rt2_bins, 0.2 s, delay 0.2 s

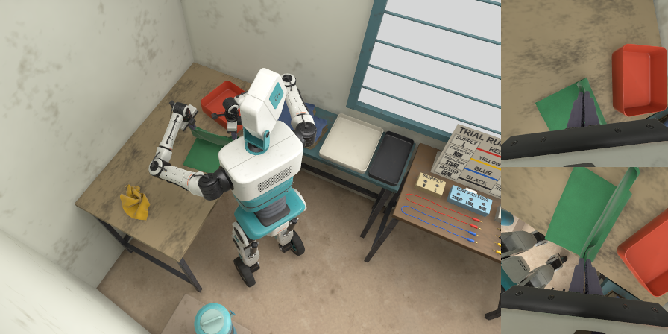R 381 -46 972, 2 -1 -100, 84 -55 2, 5. L 563 109 972, 25 -20 -95, 35 -89 28, 3. Base. Camera -698 445 2596, 46 -24 -85, -53 -85 -4

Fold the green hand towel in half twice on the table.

0 117 139 113 127 126 144 248 119 140 113 132 135 112 255 128 128 128
